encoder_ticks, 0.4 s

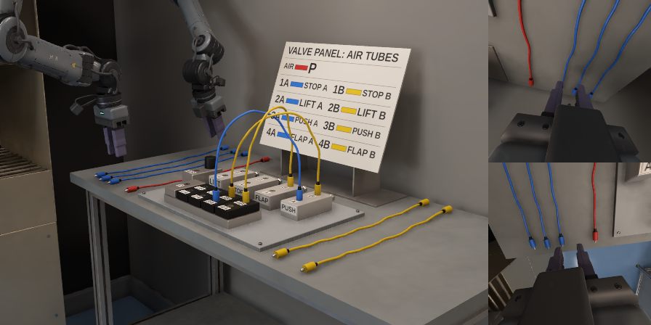R joints -10 21 -76 101 23 -72 5, 108 4 100, 7 7 -99, 76 -65 0, 28. L joints 37 44 -93 93 -44 -57 -4, 331 287 90, 21 28 -94, -80 60 0, 28. Torso joints 744. Base. Camera 638 -1510 472, -12 96 -25, 99 12 -1
1939,2285,1187,3194,2310,1232,2104,28,2471,2550,988,3104,1542,1395,2008,28,744,0,0,2048

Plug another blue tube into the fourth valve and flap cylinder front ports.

1950,2147,1249,3048,2268,1088,2091,28,2512,2476,828,3024,1718,1236,1941,28,744,0,0,2048
